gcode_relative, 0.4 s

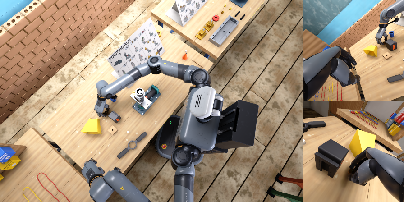R 619 49 37, -17 5 -98, 32 95 -1, 15, tips 16 31 123, 25 62 125, 6 63 124, -14 42 56. L 470 368 334, 0 0 -100, -94 34 0, 32, tips 17 -23 124, 26 -71 125, 6 -71 124, -13 -40 66. Base. Camera 229 252 1302, 8 -28 -96, -96 -28 0

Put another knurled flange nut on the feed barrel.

T1 G91 G1 X0.1 Y0.3 Z4.8 A0.0 B0.0 C0.0 S0.4
T2 G91 G1 X0.2 Y0.1 Z5.9 A0.0 B0.0 C0.0 S31.5
